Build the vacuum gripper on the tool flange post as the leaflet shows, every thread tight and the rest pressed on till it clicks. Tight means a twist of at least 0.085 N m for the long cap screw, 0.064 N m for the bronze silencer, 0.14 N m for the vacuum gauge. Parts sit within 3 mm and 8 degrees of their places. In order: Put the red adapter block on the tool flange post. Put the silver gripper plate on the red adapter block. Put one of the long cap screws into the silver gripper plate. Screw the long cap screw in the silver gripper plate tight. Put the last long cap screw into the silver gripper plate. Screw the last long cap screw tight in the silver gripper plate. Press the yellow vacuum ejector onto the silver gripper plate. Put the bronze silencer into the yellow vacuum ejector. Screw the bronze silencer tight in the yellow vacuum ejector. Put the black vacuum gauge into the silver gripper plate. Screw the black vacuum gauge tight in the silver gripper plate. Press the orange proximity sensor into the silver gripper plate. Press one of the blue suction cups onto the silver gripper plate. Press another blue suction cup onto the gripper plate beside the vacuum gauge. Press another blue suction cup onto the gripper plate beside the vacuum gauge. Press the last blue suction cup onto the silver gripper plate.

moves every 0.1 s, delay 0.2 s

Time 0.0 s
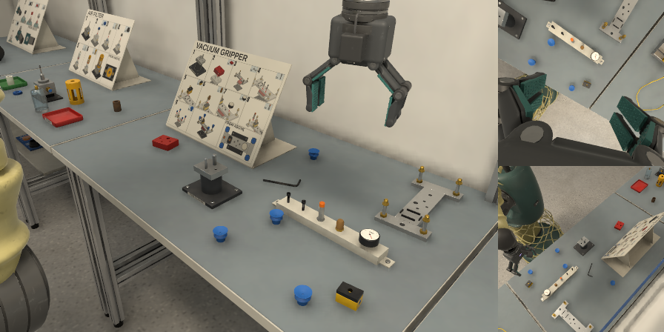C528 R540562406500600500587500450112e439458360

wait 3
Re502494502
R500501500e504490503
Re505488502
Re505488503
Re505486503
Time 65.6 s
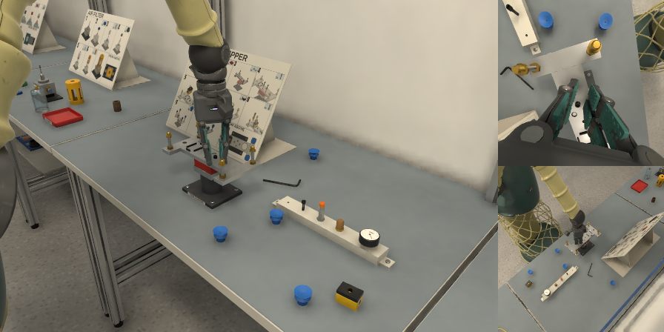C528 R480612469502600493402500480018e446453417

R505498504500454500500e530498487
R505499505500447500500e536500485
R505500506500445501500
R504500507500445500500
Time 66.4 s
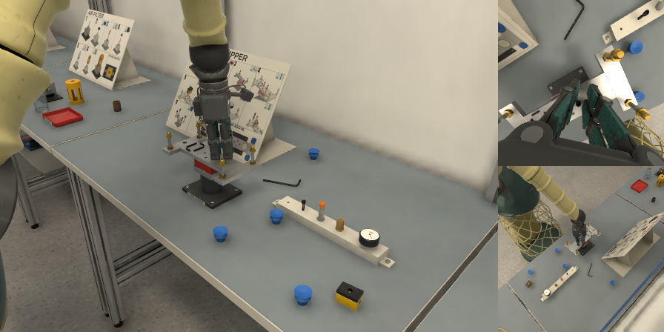C528 R483611474507600500507500400016e470454407

R495500507500445500500
R494500505500444500500e547520481
R493500504500444501500e549525480
R493500502500445501500e546527481
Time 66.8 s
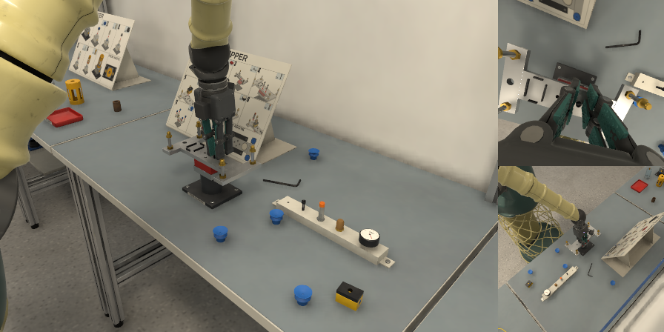C528 R482611477505600505580499440016e489459400

R491500500500445500500e542528482
R490500499500445500500
R491500497500446501500
R493500496500447501500e531529487
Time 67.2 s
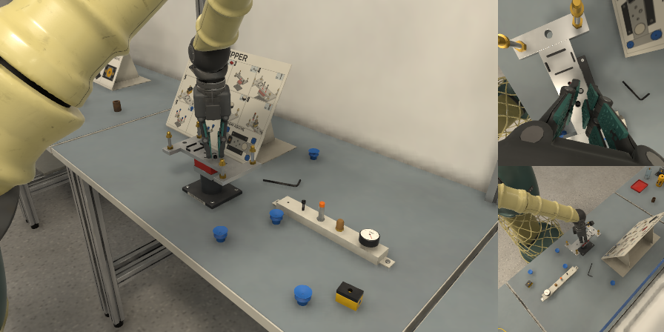C528 R478611477499600507598500522016e509471392

R495500495500447500500e528528488
R496500494500448500500e523526490
R496501493500449501500e520524492
R498501492500449501500e517522493
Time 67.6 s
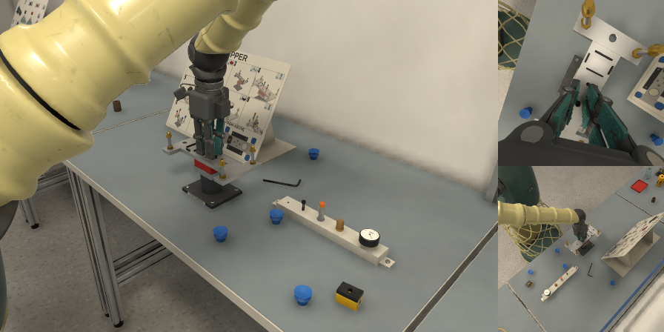C528 R476611476494600503550500586016e522483386

R500500492500449500500e515520493
R500500493500449500500e512518495
R501500493500449500500e510516496
R503500494500450500500e509515496
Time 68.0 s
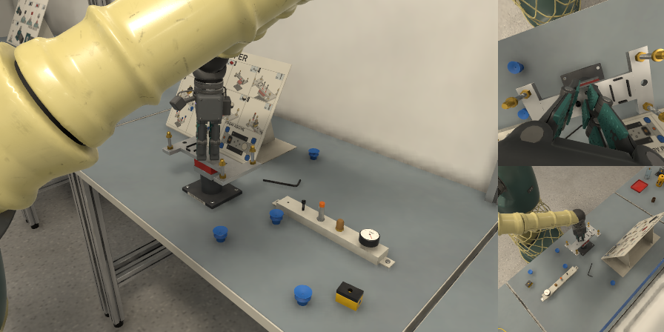C528 R476611472493600498474500597016e530493383

R505501495500450500500e508514497
R507501497500449500500e507512497
R506500498500448500500e507512497
R507501498500451500500e506511497
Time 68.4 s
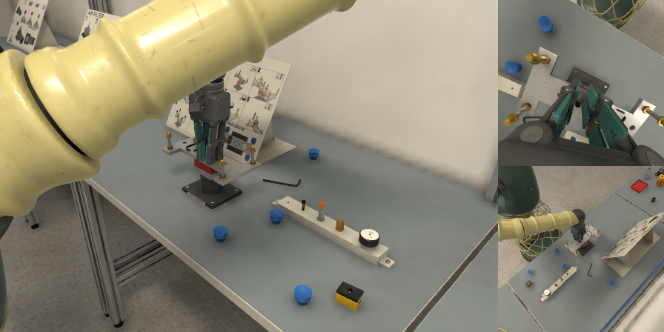C528 R477611470497600494414500550016e534499381

R505501499500463500500e504507498
R503501499500476500500e502505500
R501500500500488500500
hold
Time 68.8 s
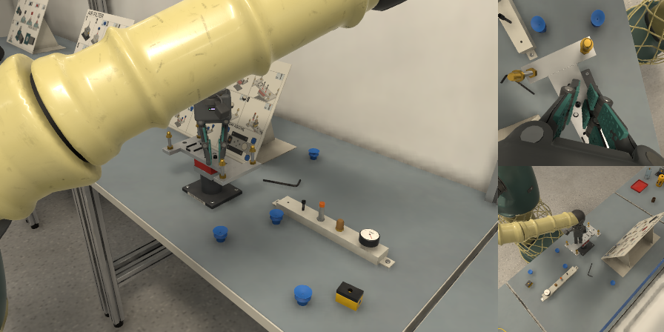C528 R480611469501600493401500488016e537504379

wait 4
R499499500
hold
hold
hold
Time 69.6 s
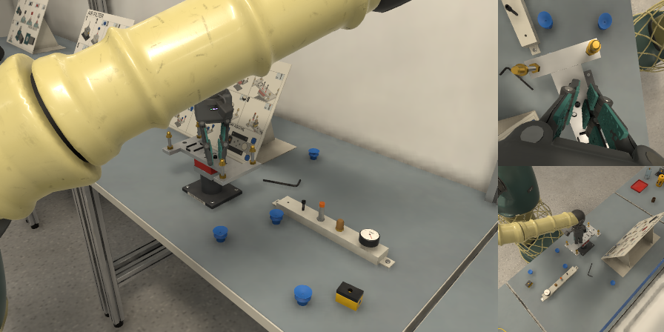C528 R480611469501600493402500482016e537504379

R500500500500500500484
R500500500500502500500
R498500500500508500500
R497500500500517500500
R495500501499532500500e496495503
R492500501499545500500e495493504
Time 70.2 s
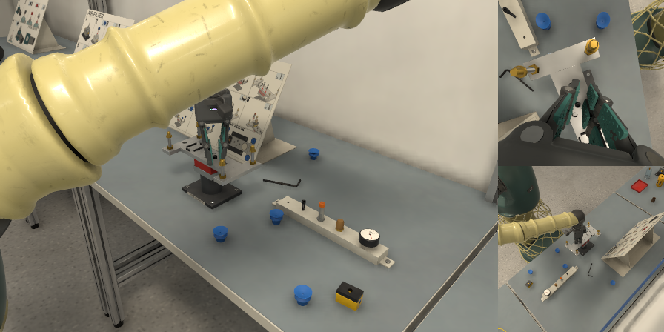C528 R480611469501600493401500488016e537504379

R492500503500551500500e494490503
R492500504500551500500e494489503
R494500505500551500500e493488503
R495500506500551500500e491485504
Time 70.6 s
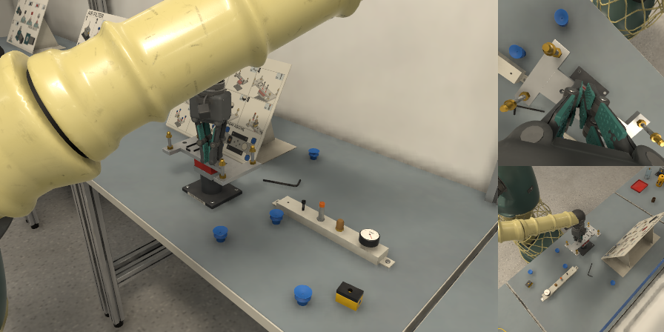C528 R478611470497600494412500548008e535500381

R496500507500551500500e491485504
R497500508500551500500e489484505
R498499508500550500500e487482506
R500500508500550500500e485480506
